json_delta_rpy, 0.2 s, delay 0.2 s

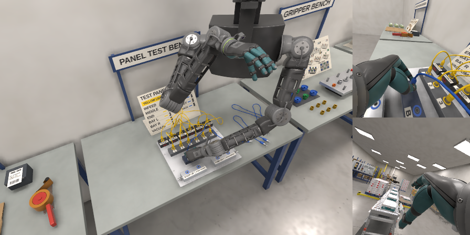R 439 59 737, 47 60 -65, 63 28 72, 96, tips 15 -12 123, 21 106 124, 4 106 125, -13 107 122. L 308 -244 84, -50 -44 -74, -64 77 -2, 3, tips 14 -33 124, 16 -57 126, 7 -45 62, -10 -44 56. Base. Camera 1067 -33 1109, -70 -24 -68, -25 97 -9

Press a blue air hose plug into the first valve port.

{"left": {"position": {"x": 0.0, "y": -0.2, "z": -0.3}, "grip": 0.00, "thumb": {"thumb_x": 0.0, "thumb_y": 0.9, "thumb_z": 1.1}, "index": {"index_x": 0.0, "index_y": -1.8, "index_z": 1.9}}}
